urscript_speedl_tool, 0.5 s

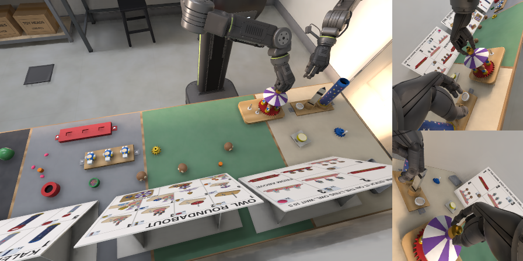R 361 582 533, -1 100 -2, 56 -1 -83, 6, tips 3 26 105, 21 52 106, 6 38 58, -8 34 52, -18 34 47. L 499 576 626, 0 100 0, 29 1 96, 26, tips 13 -20 105, 20 -58 105, 5 -59 105, -9 -34 55, -18 -34 49. Base. Camera 726, 2 87 50, 100 -3 0

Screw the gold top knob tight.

speedl(in_tool([0.000, 0.000, 0.000, 0.00, 0.00, 0.00]), a=5) # right
rq_move(255) # right
set_thumb([0.007, -0.011, 0.000]) # right
set_index([-0.009, 0.014, 0.003]) # right
set_middle([0.000, 0.000, 0.000]) # right
set_ring([0.000, 0.000, 0.000]) # right
set_little([0.000, 0.000, 0.000]) # right
speedl(in_tool([0.000, 0.000, 0.000, 0.00, 0.00, 0.00]), a=5) # left
rq_move(171) # left
set_thumb([0.000, 0.000, 0.000]) # left
set_index([0.000, 0.000, 0.000]) # left
set_middle([0.000, 0.000, 0.000]) # left
set_ring([0.000, 0.000, 0.000]) # left
set_little([0.000, 0.000, 0.000]) # left
set_base([0.000, 0.000, 0.000])
